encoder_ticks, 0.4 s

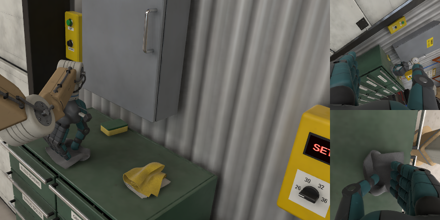R joints 26 31 70 32 -101 -137, 529 -426 32, -5 5 -100, -70 71 7, 32, tips 0 -31 181, 43 27 184, 14 27 184, -14 27 184, -43 27 184. L joints 32 17 33 114 -74 35, 646 133 100, 42 -91 -3, -44 -23 87, 156, tips 0 96 180, 43 -93 184, 14 -93 184, -14 -93 184, -43 -93 184. Torso joints 740. Camera -474 -667 634, 91 -8 -40, -4 -99 9
2346,2400,2846,2416,903,490,32,0,-31,181,43,27,184,14,27,184,-14,27,184,-43,27,184,2412,2243,2424,3350,1210,2451,156,0,96,180,43,-93,184,14,-93,184,-14,-93,184,-43,-93,184,740

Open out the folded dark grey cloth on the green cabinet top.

2348,2397,2845,2414,902,490,33,0,-31,181,43,26,183,14,26,184,-14,26,184,-43,26,183,2411,2244,2426,3350,1210,2452,156,0,96,180,43,-92,184,14,-92,184,-14,-92,184,-43,-92,184,740
